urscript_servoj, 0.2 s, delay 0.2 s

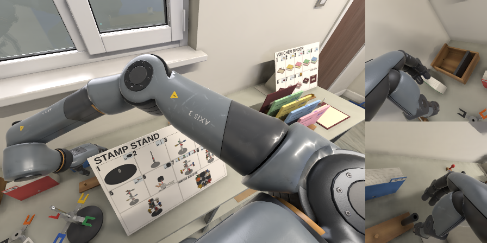R joints 104 5 -105 61 -92 88 -50, 520 105 113, 0 0 -100, 57 -82 0, 47, tips 16 15 124, 26 78 125, 6 78 125, -13 40 67. L joints 126 112 -122 117 -112 84 -95, 468 425 275, 0 -1 -100, -50 -86 0, 47, tips 17 -15 123, 26 -78 125, 6 -79 125, -13 -40 67. Torso joints 614. Base. Camera 121 -40 621, 61 -35 -72, -49 -87 0
servoj([1.8216, 0.0831, -1.8288, 1.0652, -1.6133, 1.5411, -0.8644]) # right
rq_move(131) # right
set_thumb([0.016, 0.015, 0.124]) # right
set_index([0.026, 0.078, 0.125]) # right
set_middle([0.006, 0.078, 0.125]) # right
set_ring([-0.013, 0.040, 0.067]) # right
servoj([2.2005, 1.9606, -2.1356, 2.0374, -1.9524, 1.4602, -1.6500]) # left
rq_move(130) # left
set_thumb([0.017, -0.015, 0.123]) # left
set_index([0.026, -0.078, 0.125]) # left
set_middle([0.006, -0.079, 0.125]) # left
set_ring([-0.013, -0.040, 0.067]) # left
set_torso([0.614])
set_base([0.000, 0.000, 0.0000])

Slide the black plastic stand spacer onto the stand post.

servoj([1.8017, 0.0663, -1.8411, 1.0489, -1.6235, 1.5268, -0.8586]) # right
set_thumb([0.017, 0.015, 0.124]) # right
rq_move(129) # left
set_index([0.026, -0.079, 0.125]) # left
